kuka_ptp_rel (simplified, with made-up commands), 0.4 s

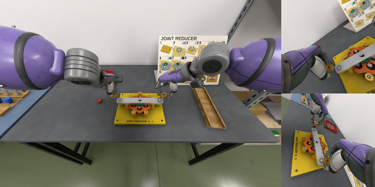R joints 126 57 -97 119 83 -51 15, 488 -110 107, 1 0 -100, 65 76 0, 21, tips 15 28 124, 24 65 125, 7 65 125, -10 43 56. L joints 143 47 -115 128 59 -71 91, 489 127 106, 0 0 -100, -100 -4 0, 22, tips 15 -28 124, 24 -65 125, 6 -64 125, -10 -43 56. Torso joints 386. Base. Head 0 45. Camera 182 0 417, 71 0 -71, 0 -100 0

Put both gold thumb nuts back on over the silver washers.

R: PTP_REL {A1 -0.85, A2 -1.61, A3 0.29, A4 -1.10, A5 1.31, A6 0.70, A7 -2.72}
R: GRIP(6.7)
L: PTP_REL {A1 -2.06, A2 -7.57, A3 2.04, A4 -2.28, A5 1.66, A6 -7.88, A7 12.38}
L: GRIP(7.0)
L: SET_thumb({thumb_x 1.6, thumb_y -3.2, thumb_z -3.0})
L: SET_index({index_x -0.3, index_y 2.1, index_z -0.9})
L: SET_middle({middle_x 0.0, middle_y 2.0, middle_z -1.0})
